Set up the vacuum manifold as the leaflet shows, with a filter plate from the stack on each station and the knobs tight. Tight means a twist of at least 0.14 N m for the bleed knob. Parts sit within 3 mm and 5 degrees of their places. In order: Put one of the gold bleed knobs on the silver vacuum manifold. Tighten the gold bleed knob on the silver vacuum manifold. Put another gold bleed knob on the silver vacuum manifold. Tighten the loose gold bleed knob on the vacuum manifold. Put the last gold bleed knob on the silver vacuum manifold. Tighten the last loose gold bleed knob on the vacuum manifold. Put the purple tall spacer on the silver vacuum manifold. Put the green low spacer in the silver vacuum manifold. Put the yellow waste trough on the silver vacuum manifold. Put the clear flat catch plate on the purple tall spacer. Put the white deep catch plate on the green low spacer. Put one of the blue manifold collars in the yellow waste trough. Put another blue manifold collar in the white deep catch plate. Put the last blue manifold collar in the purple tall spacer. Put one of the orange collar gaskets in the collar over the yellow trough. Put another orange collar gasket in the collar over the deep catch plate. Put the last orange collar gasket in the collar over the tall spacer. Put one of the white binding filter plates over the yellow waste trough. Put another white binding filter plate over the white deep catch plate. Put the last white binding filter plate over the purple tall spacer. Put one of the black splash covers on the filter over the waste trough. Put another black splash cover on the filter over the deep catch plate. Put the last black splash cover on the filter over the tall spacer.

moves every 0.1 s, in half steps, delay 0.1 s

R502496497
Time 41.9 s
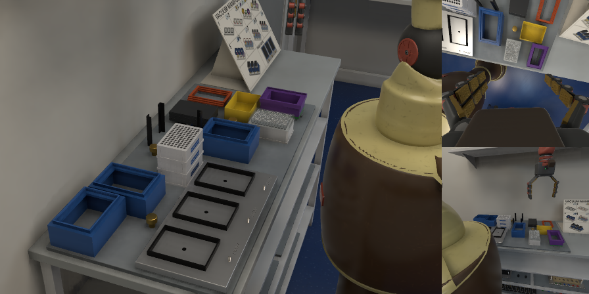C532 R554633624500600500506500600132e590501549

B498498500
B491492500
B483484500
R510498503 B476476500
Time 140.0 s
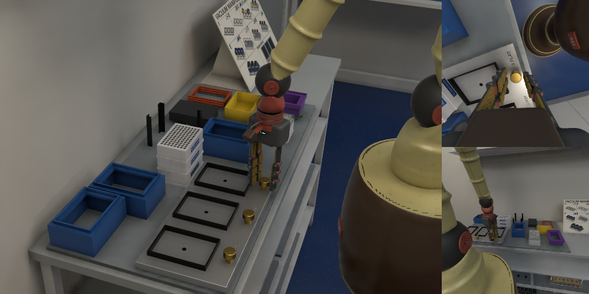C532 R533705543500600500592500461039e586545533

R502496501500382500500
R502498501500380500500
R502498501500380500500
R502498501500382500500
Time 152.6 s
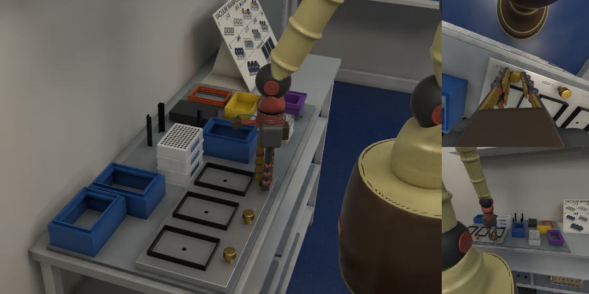C532 R534705543500600500508500400028e586545533

R502496501500500500500
hold
hold
R503498502500494500500
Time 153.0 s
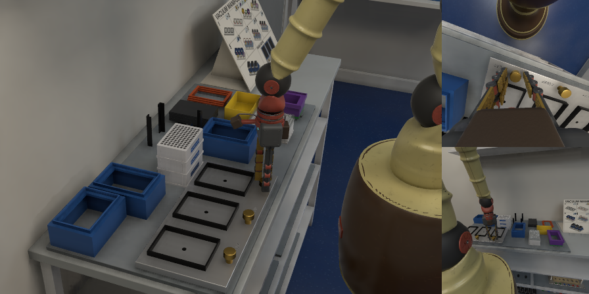C532 R534705543500600500508500400039e586545533

R503498502500470500500
R504498500500442500500
R503498499500412500500
R503498499500392500500
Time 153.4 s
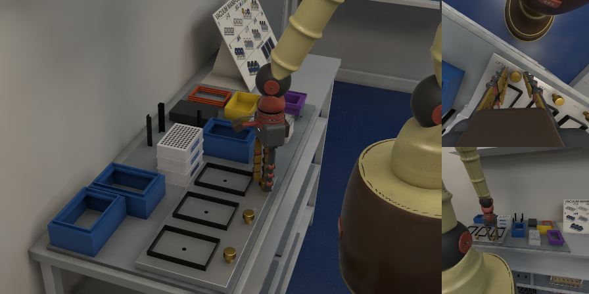C532 R534705543500600500543500410039e586545533

R502498501500382500500
R503498502500380500500
R503496502500382500500
R503496502500382500500
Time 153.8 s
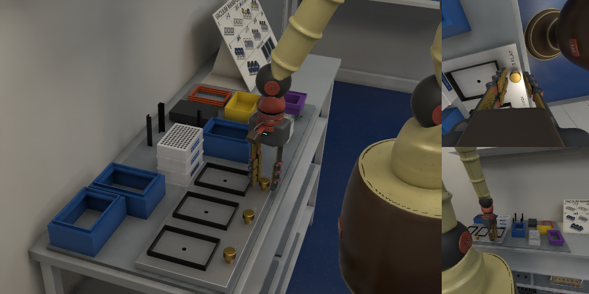C532 R533705543500600500596500471039e586545533

R502496501500380500500
R502496501500380500500
R499496502500380500500
R501498503500382500500
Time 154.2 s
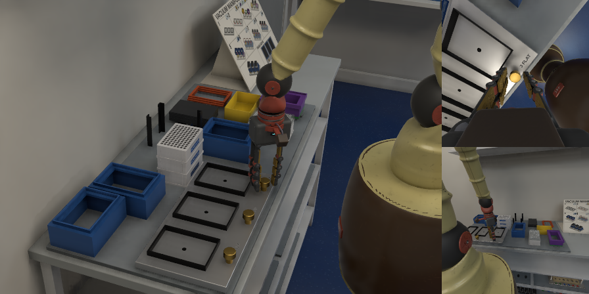C532 R533705542500600500586500552039e586545533

R501498503500382500500
R502498501500380500500
R502498501500380500500
R503498499500382500500
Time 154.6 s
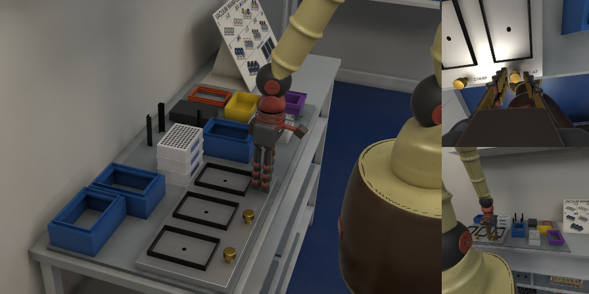C532 R534705541500600500519500598039e586545533

R503498499500382500500
R502496501500380500500
R503498502500380500500
R503498502500380500500
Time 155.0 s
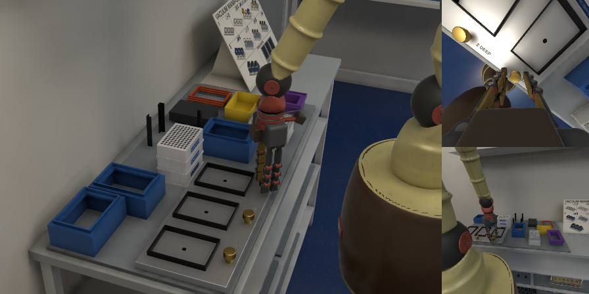C532 R535705541500600500440500580039e586545533

R503498502502380501500
R502496501502384501500
R502496501500398500500
R500498500500420500500
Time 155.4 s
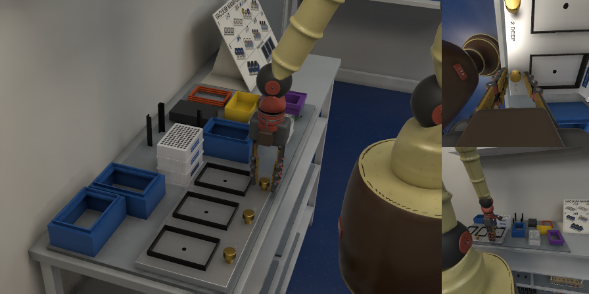C532 R536705542500600500401500513039e586545533

R502498501500452500500
hold
hold
R502496501500502500482
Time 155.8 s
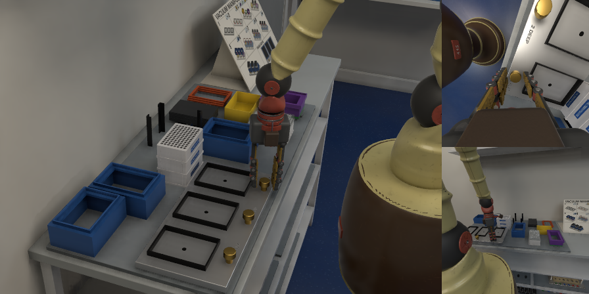C532 R536705542500600500400500492039e586545533

hold
hold
R502498501
hold
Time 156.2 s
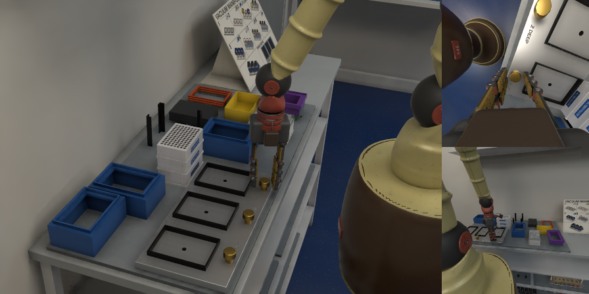C532 R536705542500600500400500492038e586545533

hold
hold
hold
hold
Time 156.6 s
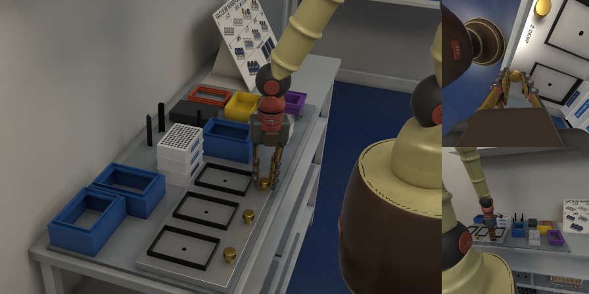C532 R536705542500600500400500492026e586545533

hold
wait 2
R502498501500528500500
R502498501500560500500
R502498501500592500500
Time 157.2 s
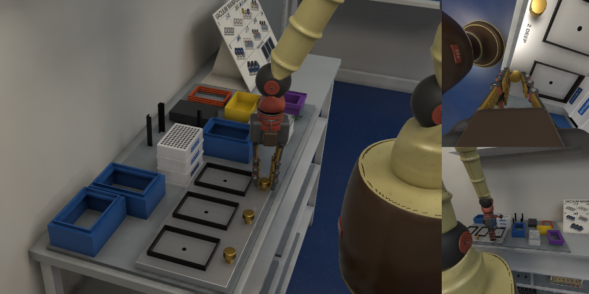C532 R536705542500600500401500512026e586545533

R502498501499608502500
R502498501499618502500
R502498501500620500500
R502496501500620500500
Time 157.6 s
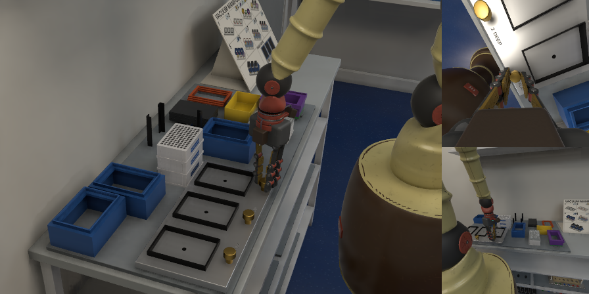C532 R535705541500600500439500579026e586545533

R502496501500618500500
R502496501499618502500
R500496500499620502500
R500496500500620500500
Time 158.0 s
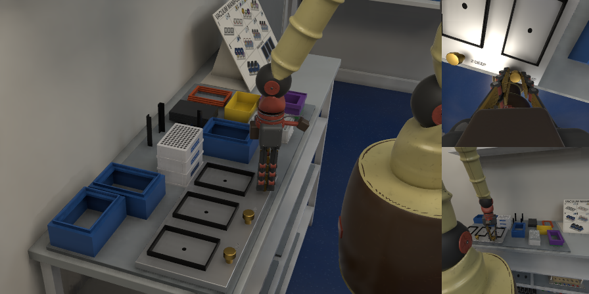C532 R534705541500600500517500599026e586545533

R502496501500620500500
R502496501499620502500
R502496501499620502500
R502496501500618500500
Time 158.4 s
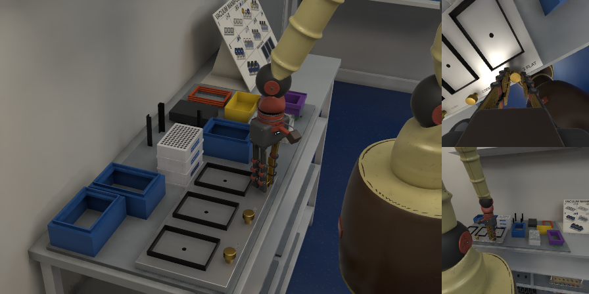C532 R533705541500600500585500553026e586545533

R501496503500618500500
R501496503500620500500
R501496503502620501500
R502496501502620501500
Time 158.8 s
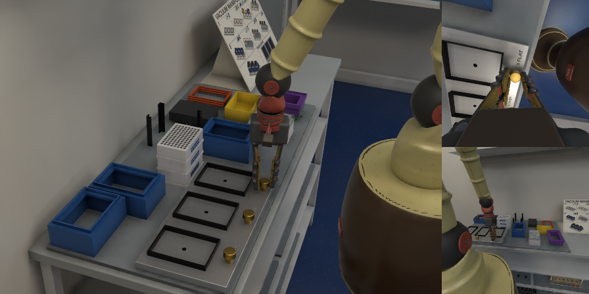C532 R533706542500600500596500473026e586545533

R502496501500620500500
R502496501499620502500
R502496501499618502500
R502496501500604500500
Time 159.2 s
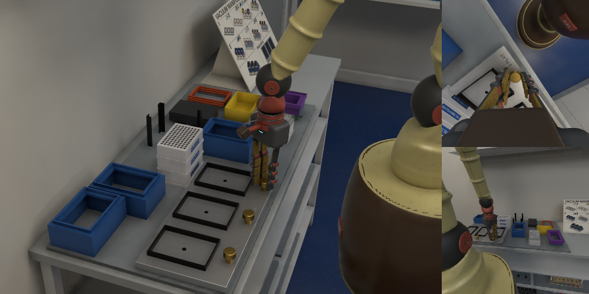C532 R534705543499600500546500411027e586545533

R502496501500584500515
R502496501500552500512
R502496501
hold
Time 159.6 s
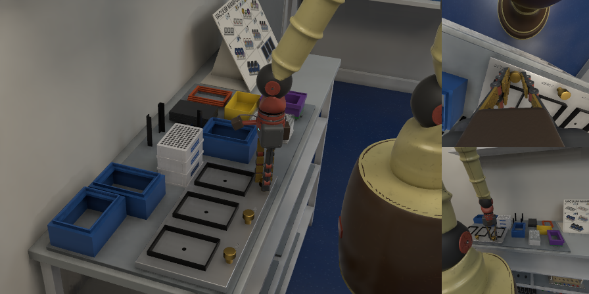C532 R535706543499600500509500400026e586545533

hold
hold
hold
hold
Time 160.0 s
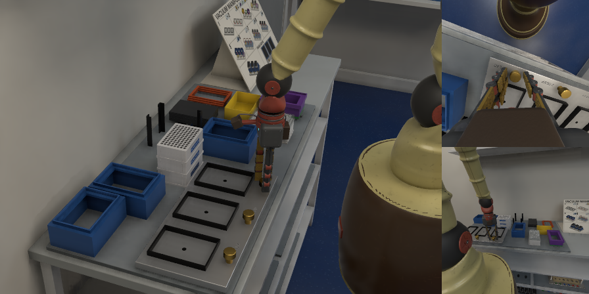C532 R534705543499600500508500400039e586545533

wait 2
R503486502
R504470505
R504444509500496500500
R505432515500488500540
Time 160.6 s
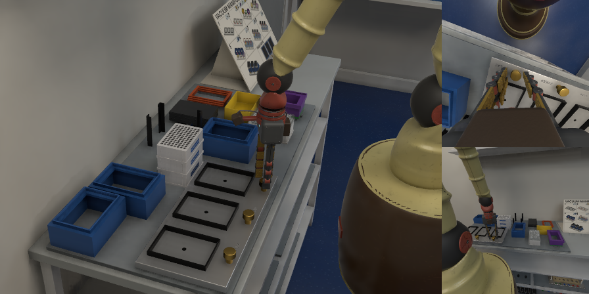C532 R535700544499600500509500400039e591542533

R506438529500478500540
R510458546500470500540
R512480565501458498540
R515494581501448498540
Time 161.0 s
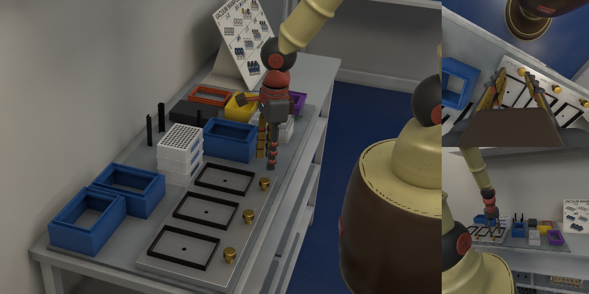C532 R536691552499600500529500404053e599539534

R517502596501436498540
R522502607500428500540
R524500612500424500540
R526498613502424501535
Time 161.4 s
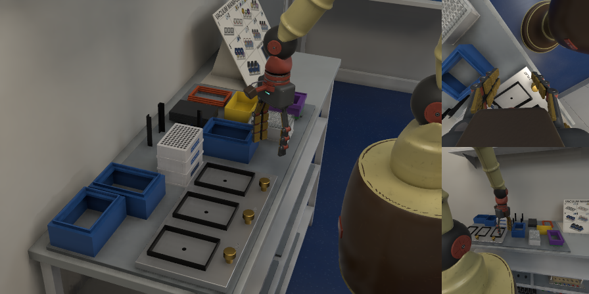C532 R539692572499600498570499429088e598540542

R523500614503422499500
R522500616504422500500
R520502615504422500500
R523502614503422499500
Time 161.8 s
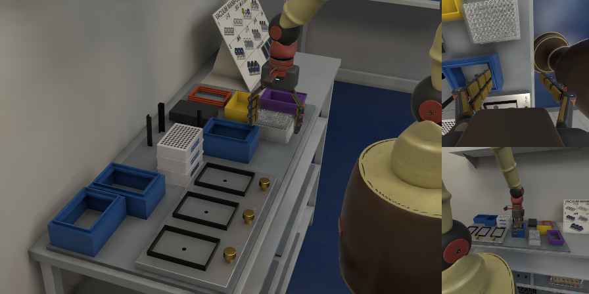C532 R543692595499600498597501476114e596542552

R523504614503422499500
R520504615503424499500
R521502613504424500500
R524500612504422500500
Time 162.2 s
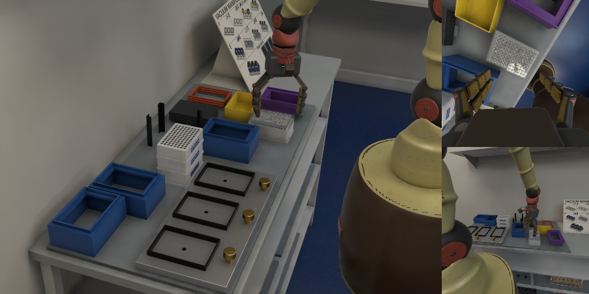C532 R547694617500600498596501529114e595546565

R526500613503422499500
R524502612503424499500
R520502610503428499500
R519502600504434500500
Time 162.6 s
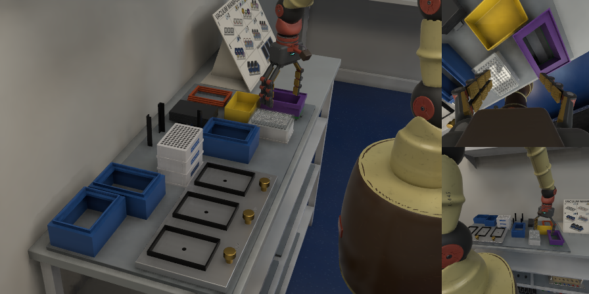C532 R552694640500600498567501574114e594552578

R518502583504444500500
R516504568504452500500
R511512548503464499500
R508520533503474499500
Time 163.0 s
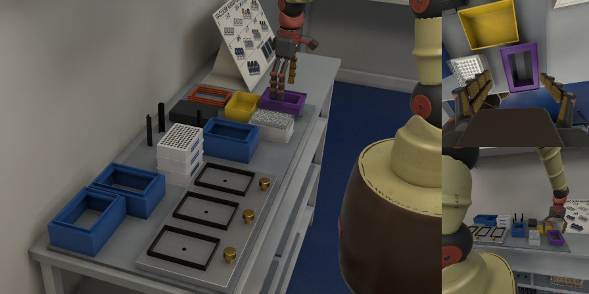C532 R556696654500600499537501593114e594557586

R506520517503486499500
R503512507
R503502499
hold
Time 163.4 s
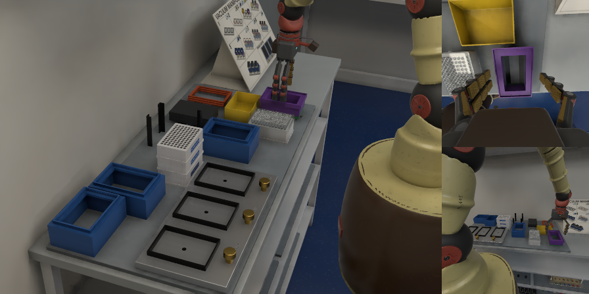C532 R556700657501600500531500595114e593560589

R502496497500500500500
R501498498
hold
hold
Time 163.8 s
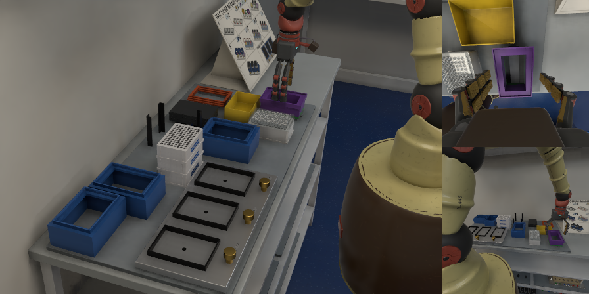C532 R556700657501600500531500595114e593560589

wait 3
R502496497
R503494495
hold
R502496497
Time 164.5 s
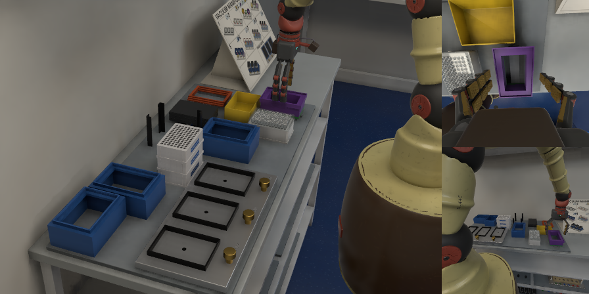C532 R556699656501600500531500595114e594559589

hold
hold
R502504497
R503510495501500503500
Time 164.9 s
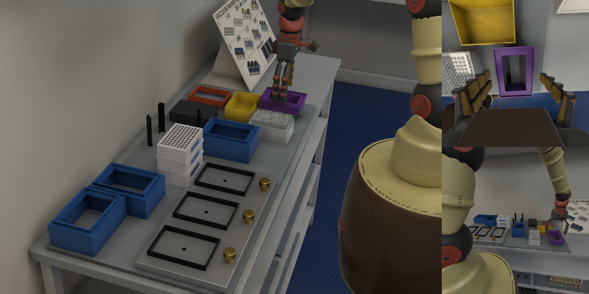C532 R556700656501600500531500595114e593560589

R503514495
R501510498
R501506498
R501504498
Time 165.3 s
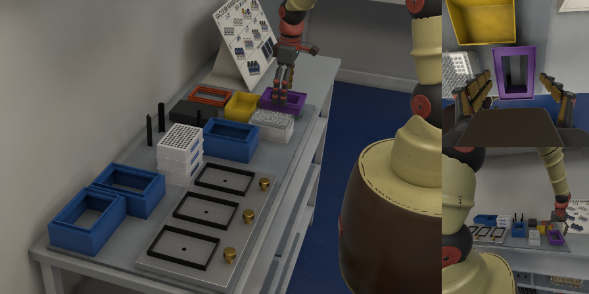C532 R556703656500600500531500595114e593561590

hold
hold
R501496498502498501472
hold
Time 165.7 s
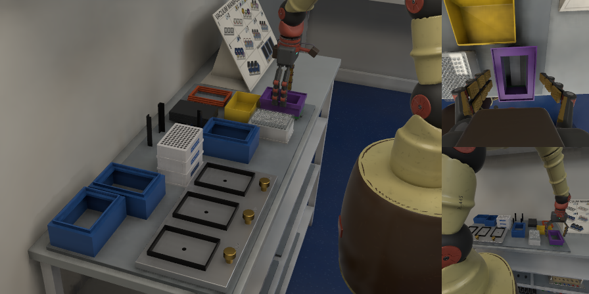C532 R556703656500600500531500595114e593561590

R502496497500500500500
hold
R501496498
hold
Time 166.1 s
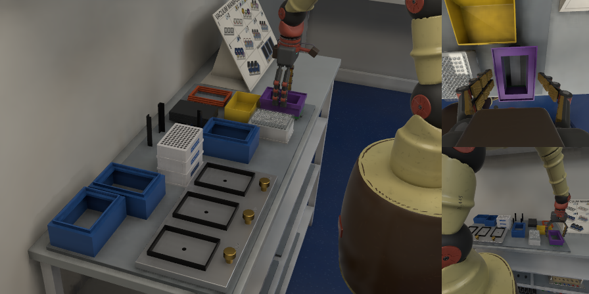C532 R556703656500600500531500595099e593561590

hold
hold
hold
hold
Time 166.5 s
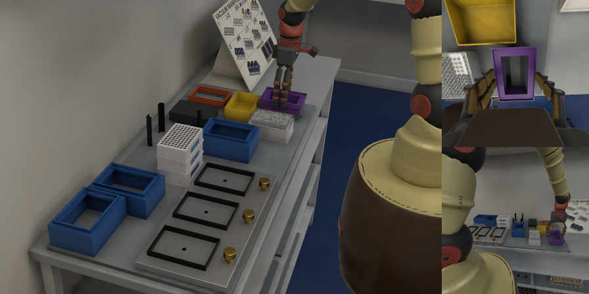C532 R556703656500600500531500595093e593561590

R502494497500500500504
R502488497
R501478498
R503468499
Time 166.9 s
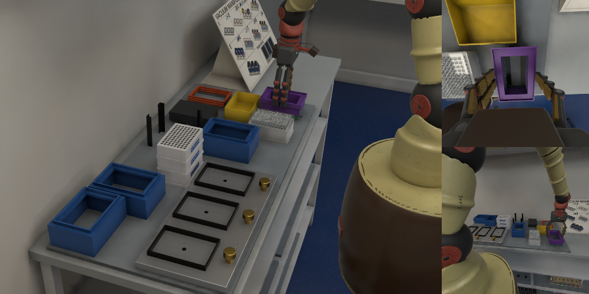C532 R556702656500600500531500595093e593560589

R503462499
R503462499
R501470498
R502482497
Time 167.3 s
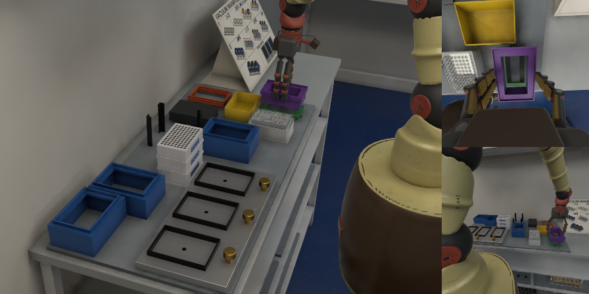C532 R556696656500600500531500595093e595557587

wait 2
R501496498
hold
R501490494
R498482487
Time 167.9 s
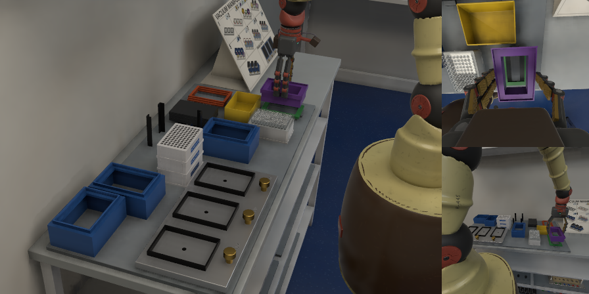C532 R556695656500600500531500595093e595557586

R493468477
R487456464
R481456447
R474468431
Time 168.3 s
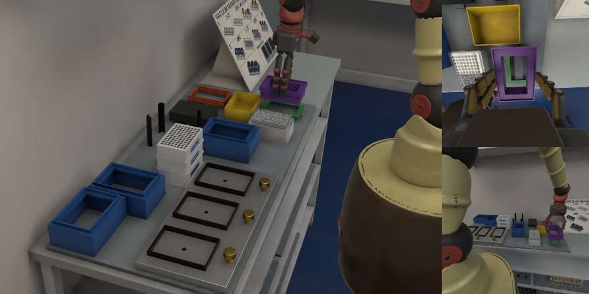C532 R554689651500600500531500595093e596552580

R466484417
R458494403
R455498392
R454496386
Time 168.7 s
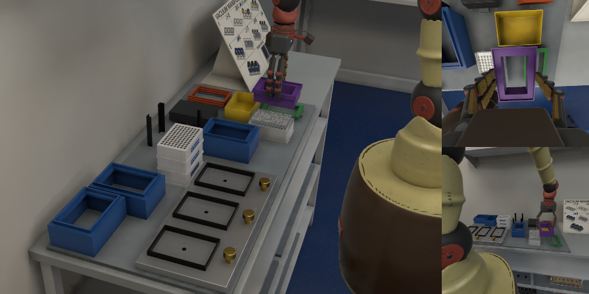C532 R546687634500600501531499595093e594548569

R454494386
R454492386
R453492388
R455494389
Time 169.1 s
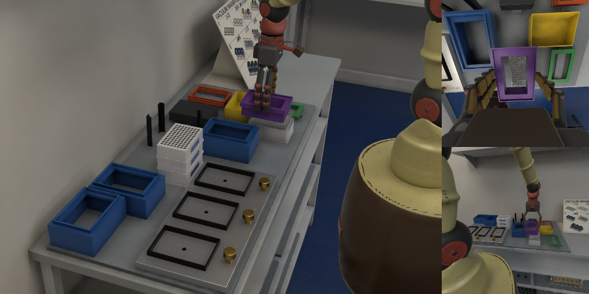C532 R536686611500600501531499595093e592544558

R455494389
R454492386
R452490385
R455492384
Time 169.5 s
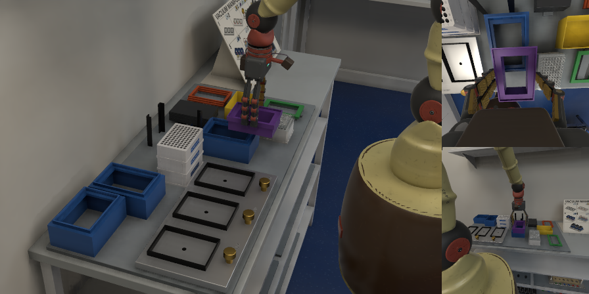C532 R526686589500600501531499595093e590542548

R457492388
R458492391
R460494399
R464498408
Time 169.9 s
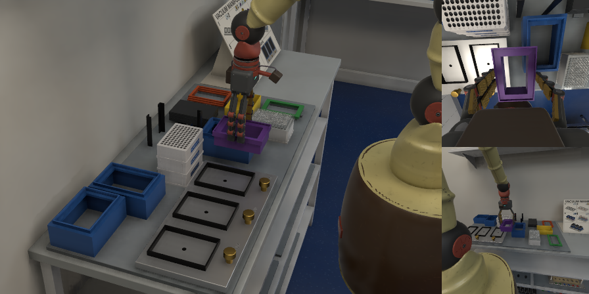C532 R517685566500600501531499595093e587542540

R469506423
R473516440
R481532458
R489546472
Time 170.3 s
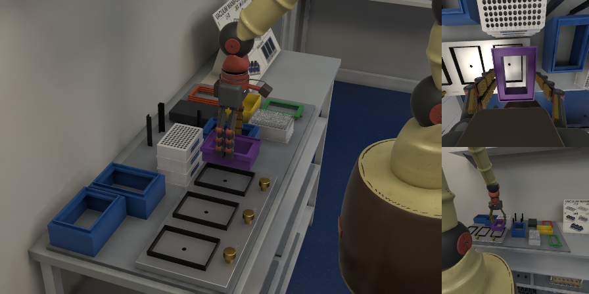C532 R511688552500600501531499595093e582544536

R495548485
R497538493
R500520500
hold
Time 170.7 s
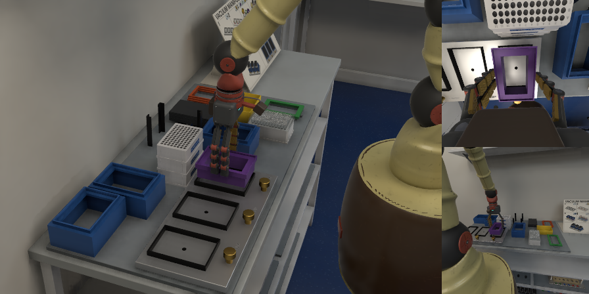C532 R509697549500600500531500595093e577548536

hold
hold
hold
hold
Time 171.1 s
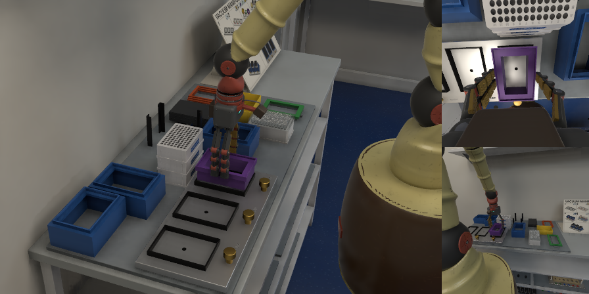C532 R509698549500600500531500595093e577548536

hold
hold
R502498504
hold
hold
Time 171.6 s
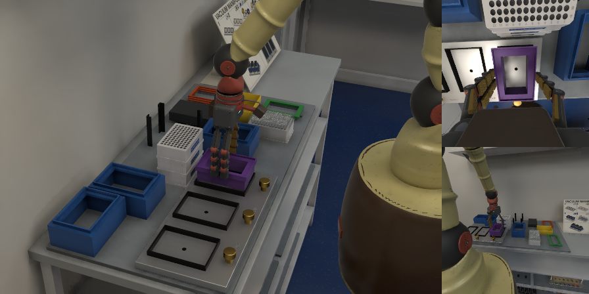C532 R509698549500600500531500595093e576548536

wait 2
R501498503
R500500504
R500504504
R499506502
